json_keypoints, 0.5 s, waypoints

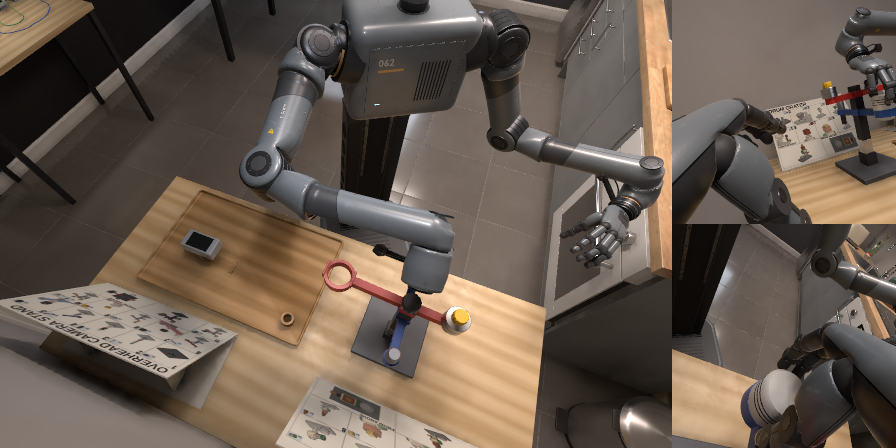R 503 -41 233, 0 -2 -100, -69 72 -2, 64, tips 17 6 124, 27 87 125, 6 87 125, -13 40 65. L 494 353 208, 15 -73 -67, -68 41 -60, 96, tips 17 13 122, 29 -106 123, 6 -107 125, -18 -107 121. Base. Camera 795 -291 976, -50 9 -86, 16 99 1
{"right": {"points": [503.1, -38.2, 353.0, 531.9, -71.4, 233.7, 473.8, -10.7, 232.4], "thumb": [16.8, 6.2, 123.8], "index": [27.2, 86.9, 124.9], "middle": [5.6, 86.8, 124.8], "ring": [-13.1, 40.2, 64.8]}, "left": {"points": [476.0, 440.8, 287.9, 454.2, 377.1, 172.9, 533.2, 329.1, 243.0], "thumb": [16.9, 12.7, 121.9], "index": [29.1, -106.0, 123.5], "middle": [5.6, -106.9, 124.6], "ring": [-18.0, -107.0, 121.0]}, "base": [0.0, 0.0, 0.000]}

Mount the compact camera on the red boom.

{"right": {"points": [481.0, -58.2, 380.8, 514.0, -95.7, 261.6, 447.7, -26.4, 260.1], "thumb": [17.3, 0.2, 123.8], "index": [28.1, 92.7, 124.9], "middle": [5.6, 92.7, 124.8], "ring": [-13.2, 40.2, 65.9]}, "left": {"points": [475.4, 440.9, 288.0, 454.1, 376.9, 173.0, 533.5, 329.6, 243.2]}, "base": [0.0, 0.0, 0.001]}
